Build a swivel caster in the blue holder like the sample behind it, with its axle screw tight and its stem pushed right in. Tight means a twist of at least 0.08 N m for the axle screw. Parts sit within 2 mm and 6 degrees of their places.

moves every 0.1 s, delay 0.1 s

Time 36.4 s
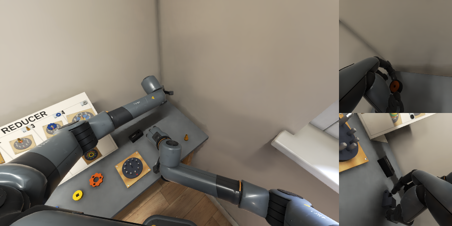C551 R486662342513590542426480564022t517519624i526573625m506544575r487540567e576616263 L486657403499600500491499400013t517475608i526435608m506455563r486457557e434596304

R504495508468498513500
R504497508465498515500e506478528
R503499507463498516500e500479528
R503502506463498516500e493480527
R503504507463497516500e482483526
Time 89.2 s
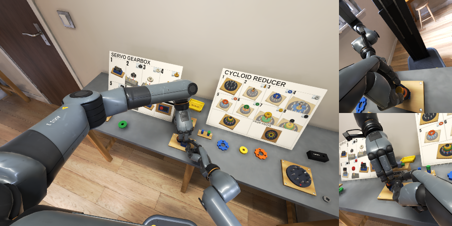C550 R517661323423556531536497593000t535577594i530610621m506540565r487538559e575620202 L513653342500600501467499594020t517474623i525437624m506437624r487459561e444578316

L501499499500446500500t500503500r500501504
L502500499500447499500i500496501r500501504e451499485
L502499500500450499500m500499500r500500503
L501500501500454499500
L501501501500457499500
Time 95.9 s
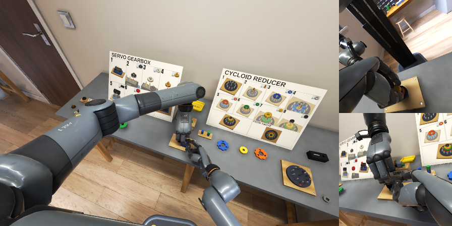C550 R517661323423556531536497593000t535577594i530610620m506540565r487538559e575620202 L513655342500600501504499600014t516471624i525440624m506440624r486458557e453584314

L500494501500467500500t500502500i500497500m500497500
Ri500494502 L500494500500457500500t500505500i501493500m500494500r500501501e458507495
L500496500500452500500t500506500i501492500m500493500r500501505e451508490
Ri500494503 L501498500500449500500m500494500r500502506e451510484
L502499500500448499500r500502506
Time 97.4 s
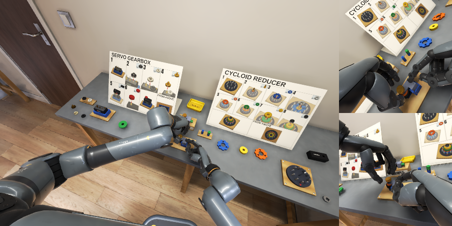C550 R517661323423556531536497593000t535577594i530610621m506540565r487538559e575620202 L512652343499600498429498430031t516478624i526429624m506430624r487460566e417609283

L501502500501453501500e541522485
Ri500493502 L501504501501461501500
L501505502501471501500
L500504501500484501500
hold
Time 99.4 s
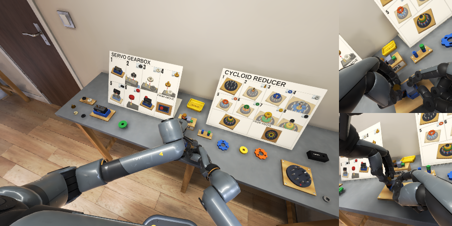C550 R517661323423556531536497593000t535577594i530610621m506540565r487538559e575620202 L513655342498600499459499409010t518466622i525439624m506440623r487460563e423615279

L500498503500544499500t502475490i499514495m500510496r500500497
L500499503499543500500t502479492i499511496m500508496
L501499503499541500500t502483494i499508497m500506497r500499497
L501499502499539499500t501487496i499507498m500504498
L501499501499537499500t501489497i500506499m500503499r500499498
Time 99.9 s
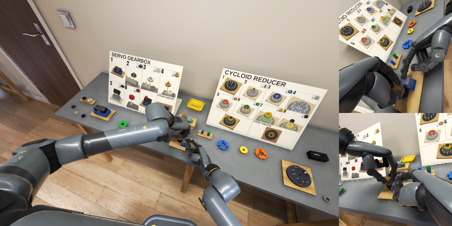C550 R517661323423556531536497593000t535577594i530610620m506540565r487538559e575620202 L513655342498600500406498465010t517467623i525440624m506440623r487459559e413598293

L502499501499536500500t500490497m500502499r500499499
Ri500493502 L502499500499535500500i500505498r500499499
L501500500499536500500t501490497r500499499
L501500500499538500500t501491497i500504498m500502499
L501499500499541500500t501488496i500506498m500503499
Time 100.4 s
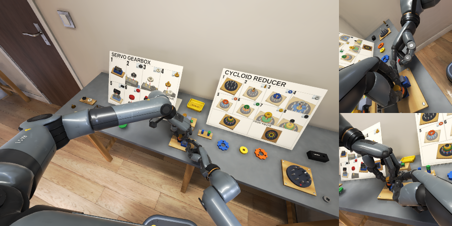C550 R517661323423556531536497593000t535577594i530610620m506540565r487538559e575620202 L513655342498600501403498524012t517468623i525440624m506439623r487458557e419588305

L501499500499543500500t502484495i499508498m500505498
L501500500499544500500t502481493i499509497m500507497
L501500500499544500500
L501500500500544500500i499510496m500507497
L501500500500541500500t502482494i499510497
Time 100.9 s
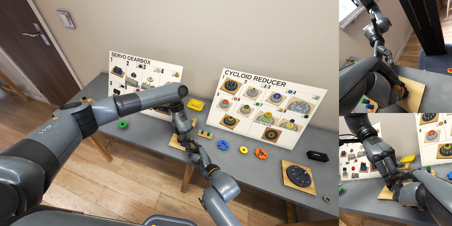C551 R517661323423556531536497593000t535577594i530610620m506540565r487538559e574620202 L513655343500600501447499585011t517467623i525440624m506440623r486457556e439585313

Ri500493503 L501500499500533501500e532490505
L501500499500524501500
L500501499500514501500t502484495i499508497m500506498
Lt502486496i499507498m500505499
Lt501487496i500506498m500504499
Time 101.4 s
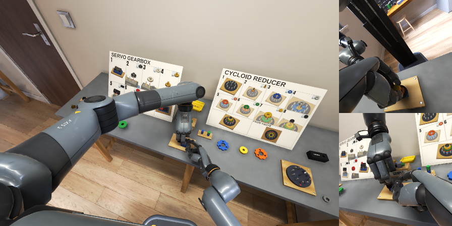C551 R517661323423556531536497593000t535577594i529610621m506540565r487538559e574620202 L513655343501600501503499600011t517467623i525440624m506440623r486457556e453581315

Ri500494502 Lt501488496i500505498m500503499
Lt501491498i500504499m500502499
L501500500t500497500i500501500m500501500
L501499499499498500500t500501500i500499500m500499500
Ri500494501 L501496499499490500500i500499500
L501494499500479500500t500501499i500498500m500498500
L500494500500466500500t500501499i500497500m500497500
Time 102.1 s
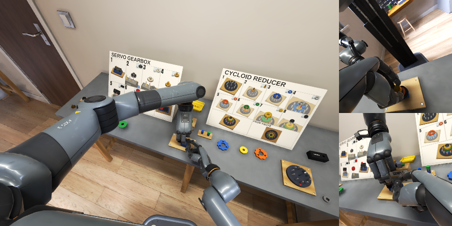C550 R517661323423556531536497593000t535577594i529610621m506540565r487538559e574620202 L513655342500600501502499600014t517471624i525440624m506439624r486457556e452582315

L499495500500456499500t500505500i501493500m500494500r500501502e455506495
Ri500493502 L500497500500451499500t500506500i501492500m500493500r500501505
L501499500500449500500m500494501r500502507
Ri500492503 L502500500500448500500t500503500m500496501r500502506
L502500500500448499500r500501505
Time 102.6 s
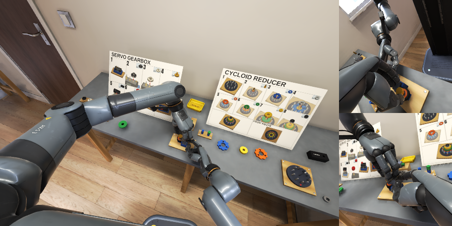C551 R517661323423556531536497593000t535577594i530610620m506540565r487538559e575620202 L513652342499600501436498576027t517475623i525432624m506432623r487459559e430585311

L501499501501451499500i500499500
Ri500493503 L500500501501454499500r500500502
L500500502501455499500
L499500503500454499500r500500501
L499501504501451499500
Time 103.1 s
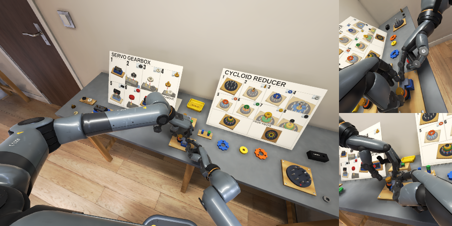C550 R517661323423556531536497593000t535577594i529610621m506540565r487538559e575620202 L514652342498600500401498488031t517477623i526429624m506430624r487460566e412589300

L499502503501449500500
Ri500494502 L500502501501447500500
L500502500502447500500
L501502500502448501500
L501502500501451501500
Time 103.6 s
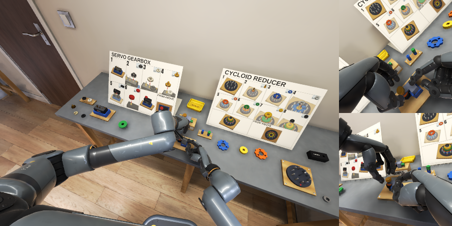C550 R517661323423556531536497593000t535577594i529610621m506540565r487538559e575620202 L513652343499600498442498418031t517477623i526429624m506430624r487460567e418609285

L501503501501461501500
L500505501501471501500
L500504501500484501500
Ri500494501 L500502501500494501500
hold
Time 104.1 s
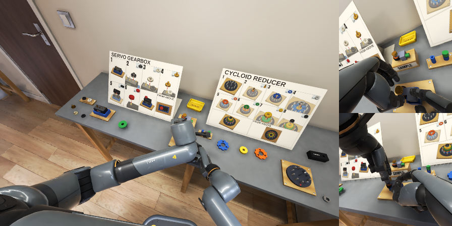C550 R517661323423556531536497593000t535577594i529610621m506540565r487538559e575620202 L513654342500600499511499401031t517477623i526429624m506430624r487460567e435618279

hold
L500504500t500498500i500502500m500502500
Ri500493502 L500506500t500493500i499507500m500505500e498499502
L500505501t500491500i499509500
Ri500493503 Lt500497500i500504500m500505500
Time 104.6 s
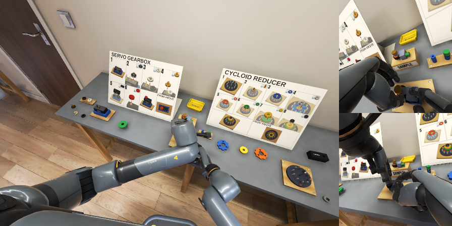C550 R517661323423556531536497593000t535577594i530610620m506540565r487538559e575620202 L513655342499600499512499401029t517476623i526430624m506431624r487460567e435618279

Lt500498500i500504500m500505500
L500500500500501500500i500501500m500501500
L500501500500508500500t502487496i499507498m500505497r500500498
L500501500500516500500t503475491i499512496m500509495r500500497
L499500501500526500500t503472489i499513495m500511495
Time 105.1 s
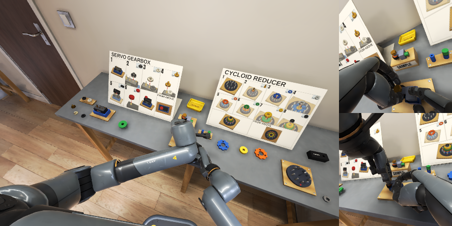C550 R517660323423556531536497593000t535577594i530610621m506540565r487538559e575620202 L513655342499600499507499400015t517470623i525438624m506438624r487460566e433617279

L499499501500533500500t503472488i499515494m500510496r500500497
L499499502500538500500t504472487m500510495r500500497e465479513
L499499502499541500500t504472488i499517494m500512495
L499499502499542500500t503475490i499516495m500511496r500500497
L499499502500541499500t503478491i499514495m500509496
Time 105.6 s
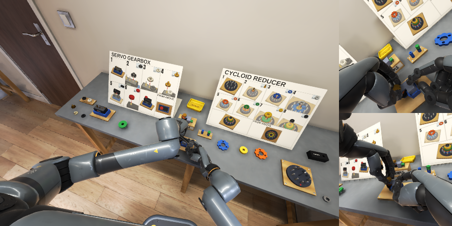C550 R517661323423556531536497593000t535577594i530610621m506540565r487538559e575620202 L513655342498600500456499410010t517466622i525439624m506440622r487460562e418609285

L500499502500540499500t502481493i499511496m500507497r500499497
L500499502499538500500t502486496i499508497m500505498
L501499501499537500500t501490497i499507498m500503499r500499498
L501500500499535500500t501491498i500505499m500502500r500499499
L501500500499533500500t501492498m500501500r500499499
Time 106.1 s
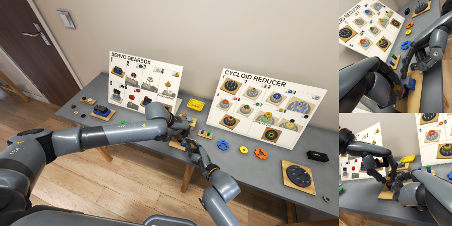C550 R517661323423556531536497593000t535577594i530610621m506540565r487538559e575620202 L513655342498600501405499469011t517467623i525439624m506440623r487459558e411592297

L501500500499532500500t501492498r500499499
L502500499499531500500t501492498r500499499
L501500499499532500500t501493498
L501500500499533500500i500503499
L501500500499535500500
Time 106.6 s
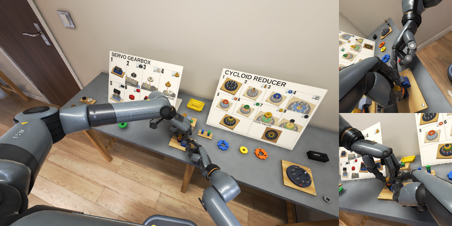C550 R518661323423556531536497593000t535577594i530610621m506540565r487538559e575620202 L513655342499600501402498522012t516469623i525440624m506439624r486457556e418583307

L501500500499538500500
L500500500500541500500t501491498i500503499m500502499
L500500500500542500500t501490498
L500501500500542501500t501489497i500505499m500503499
L500501500500540501500e542492509
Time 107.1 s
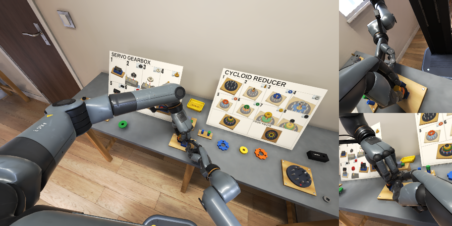C551 R518660323423556532536497593000t535577594i529610621m506540565r487538559e574620202 L513655342500600502438499579012t517469623i525440624m506440624r486457556e435583313

L500501500500537501500t500490498i500504499
L500501500500530502500t500492498i500503499m500502499
L500502500500522502500t500493498i500502499
Ri500494502 L501502500500513501500t500495499i500501500m500501500r500500501
Lt500496499m500499500r500501502
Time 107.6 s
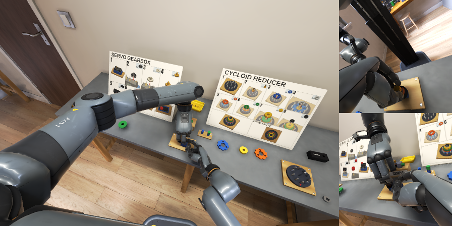C550 R517661323423556531536497593000t535577594i529610621m506540565r487538559e574620202 L513655342501600501501499600012t517469624i525441624m506440624r486457556e452580316

Ri500494502 Lr500501503
Ri500494502 Li500501499
Ri500494502 Lt499497499
Ri500494502 L500501500t500499500i500501500r500500499
Ri500494502 L500500500500498501500t500501500i500500501
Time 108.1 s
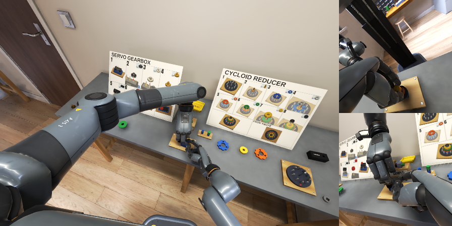C550 R517661323423556531536497593000t535577594i529610621m506540565r487538559e575620202 L513655342501600501506499600014t517470624i525440624m506439624r487458559e453580316

Ri500494502 L500498500500489500500t500501500i500499500m500499500
Ri500494502 L500495500500477500500t500501500i500497500m500498500
Ri500494502 L499494500500465500500t500502500i500497500m500497500e464501499
L500495501500456500500t500505499i501492500m500494500r500500501e456502496
Ri500494502 L500497500500449500500t500505500i501491500m500493501r500501504e450504492
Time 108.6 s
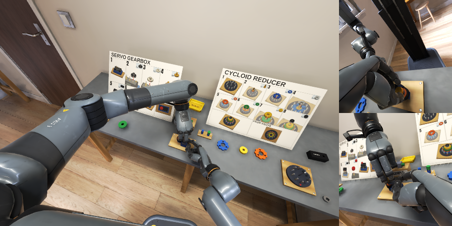C550 R517661323423556531536497593000t535577594i529610621m506540565r487538559e575620202 L513653342500600501467499594019t517473624i525437625m506437624r487458558e444580315

L501499500500447500500m500494501r500501505
L501499499500448499500r500501506
L502499500500449499500i500499500r500501505
L502500501501453499500m500499500
L501500501501456499500
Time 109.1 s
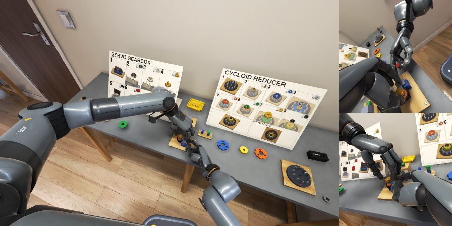C550 R517660323423556531536497593000t535577594i530610621m506540565r487538559e575620202 L514652342498600500404498528031t517478624i526429625m506430624r487460566e420582309

L500500502500457499500
L499500504500455499500
L498502504501452500500
L498502503501449500500
L499502501502447500500
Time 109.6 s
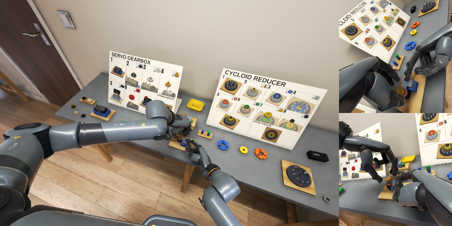C550 R517660323423556531536497593000t535577594i530610621m506540565r487538559e575620202 L513652343498600499415498447032t517478624i526429625m506429624r487460566e410590298

L500502500502446500500
L501502500502447500500
Ri500495502 L501502501501451501500
L501504501501460501500
L501504501501470501500e530512495
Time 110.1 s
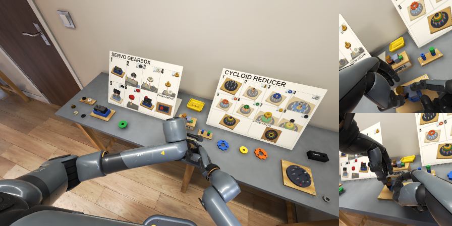C550 R517660323423556531536497593000t535577594i530610621m506540565r487538559e575620202 L513653342500600498484498401032t517478624i526429625m506429624r487460566e424611285

L500503501501484501500
L500502501501494501500
Ri500494501
hold
Lt500496500i500504500m500503500
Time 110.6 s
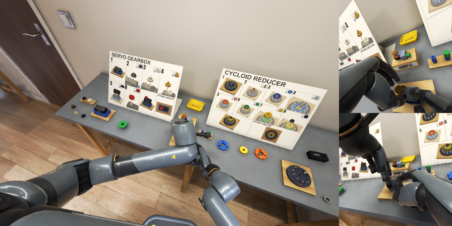C550 R517661323423556531536497593000t535577594i530610620m506540565r487538559e575620202 L513654342500600500513500401032t517478624i526429625m506429624r487460566e432615284

Ri500493502 L500503501t500494500i499506500m500505500
Ri500494502 L500506501499500500500t500494500i499506500
L500505501t500495500i499506500m500505500
Lt500495500m500505500
Ri500494503 Lt500496499i500503499m500502500
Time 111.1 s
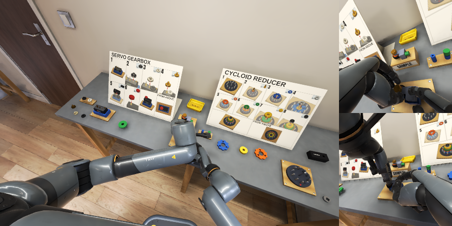C550 R517661323423556531536497593000t535577594i530610620m506540565r487538559e575620202 L513656342500600499512499401020t517471624i525436625m506435625r487460566e433615283

L500501501500502500500t501487496i500506498m500504498r500499498
Ri500492503 L500501501500508500500t500497499i500501500m500502500r500500501
Ri500493502 L500500501500517500500t500496499i500502500m500501500r500500501
L499499501500527500500t501490497i500506498m500503499r500500499
L499499501500535500500t501483495i499509497m500507497r500500497e467482510
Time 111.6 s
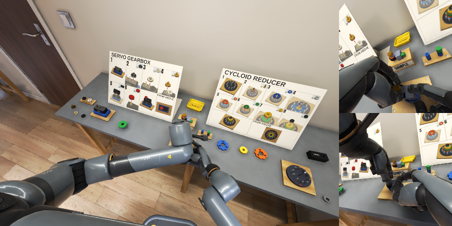C550 R517661323423556531536497593000t535577594i530610621m506540565r487538559e575620202 L513656342499600499495499400014t517469623i525438625m506439624r487460567e429614284

L499499501500540500500t501484495i499508497m500506497
L499498502500542500500t501486496m500505498r500500497
Ri500493503 L499498502500542499500t501488496i499507498m500504498r500500497
Ri500493503 L499498503499541499500t500489497i500506499
L499498503499539499500t500490497m500503499r500500497e486461526
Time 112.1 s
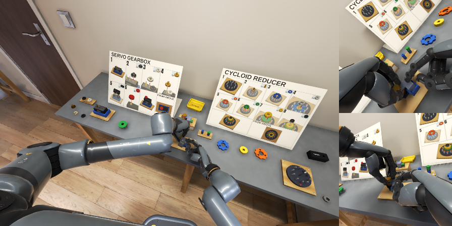C550 R517660323423556531536497593000t535577594i530610621m506540565r487538559e575620202 L513655342498600500435499424011t517468623i525439624m506440624r487460562e414602290

Ri500493502 L500498502500537499500t500491498i500506498
Ri500494502 L500498502500536500500t500492498i500504498m500502499r500499497
Ri500494502 L501498501500534500500t500494498
L501499500499532500500t500495499i500502499m500501500
L501499500499531500500i500503500r500499500
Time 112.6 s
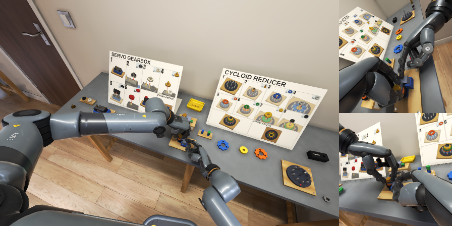C550 R517660323423556531536497593000t535577594i530610621m506540565r487538559e575620202 L513655342498600501401498487012t517468623i525439624m506439624r487459558e411583303

L501499499499530499500t500492498i500505499m500503499r500499500
L501499499499530499500r500499499
L501499500499532500500t500493498i500503499m500502499r500499499
L501499500500534500500t501495498i500501499
L501500500500537500500t501496499m500501499r500500501
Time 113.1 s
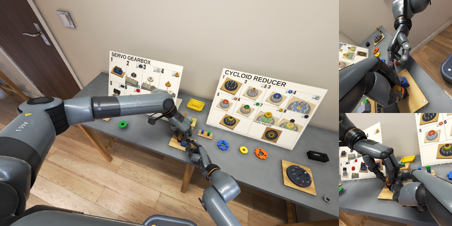C550 R518660323423556531536497593000t535577594i530610621m506540565r487538559e575620202 L513655342499600501410499543012t516468624i525440625m506439624r486458557e420579310

L500501500499540500500t501497500r500501503
Ri500494501 L500500500499542501500t501493498i500502499m500502499
L500501500500543501500t500488497i500504499m500503499r500500501
L500501500500541501500t500487496i500504499r500499498e543494507
Ri500493502 L500501500500539501500t500487496
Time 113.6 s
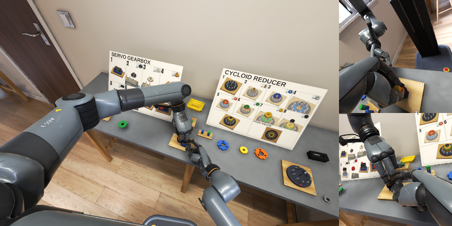C551 R517660323423556531536497593000t535577594i530610620m506540565r487538559e574620202 L513655342501600501463500593012t517469624i525440624m506440623r487458560e439580315

Ri500494502 L500501500500531501500
L500501500500523501500t500489497r500500499
L500501500500513501500r500500499
Ri500493503
Lt500490497
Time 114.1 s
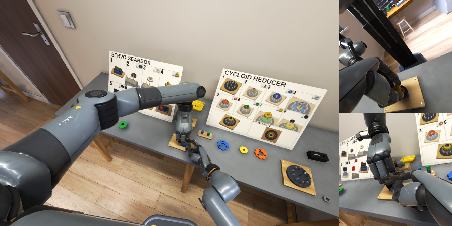C551 R517661323423556531536497593000t535577594i530610620m506540565r487538559e574620202 L513656342501600500505500600012t517468624i525440624m506440623r486457557e453578316

Li500502500
Lt500493498m500502499
Lt500497500i500501500m500501500
Ri500494502 L500499500501498501500t500501500i500500499m500499500
Ri500494502 L500497500501489501500t500501500i500498500m500498500
Ri500494502 L500495501500477500500t500501500i500497500m500498500
Ri500494502 L500494501500464500500t500501499i500497500m500497500e464499500
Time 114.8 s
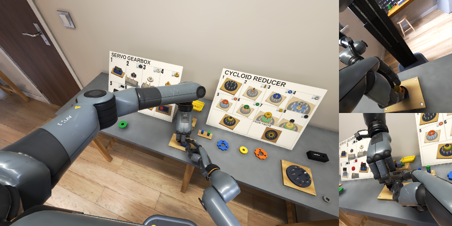C550 R517661323423556531536497593000t535577594i529610621m506540565r487538559e574620202 L513655342500600501499499600015t517471624i525440624m506439624r486457557e452578316

Ri500494502 L500495500500455500500t500505499i501494500m500494500r500501502e453498497
Ri500494502 L500498499500449500500t500506500i501493501m500493501r500501505e447501492
Ri500494502 L501499499500447500500i501494501m500494501r500501505
Ri500494502 L502499499500447499500i500496500r500501506
Ri500494502 L502499499501449499500i500498500r500501505
